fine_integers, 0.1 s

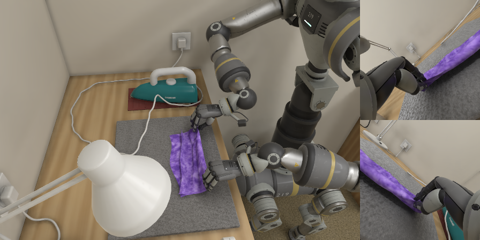R 505 116 955, 47 1 -88, 88 0 47, 0, tips 12 30 103, 18 39 104, 3 37 105, -11 38 102, -24 40 92. L 505 331 951, 47 0 -88, -88 0 -47, 0, tips 13 -28 104, 18 -39 104, 4 -36 105, -11 -38 102, -23 -40 92. Camera 642 781 1633, -9 -72 -69, -99 12 1
50537,11633,95450,19416,19544,4948,0,1249,3039,10321,1843,3919,10449,252,3709,10459,-1059,3832,10242,-2361,3996,9172,50510,33127,95098,-19470,19450,-4905,0,1311,-2775,10385,1785,-3895,10440,421,-3635,10454,-1076,-3811,10236,-2339,-4006,9188

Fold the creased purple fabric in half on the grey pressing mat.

49988,11580,94553,19331,19466,5038,0,1570,5172,9404,1602,2535,9718,453,3151,10141,-1059,3826,10242,-2353,3993,9172,49993,33209,94445,-19379,19375,-5032,0,1501,-5079,9395,1552,-2488,9698,449,-3158,10111,-1075,-3805,10236,-2334,-4057,9183
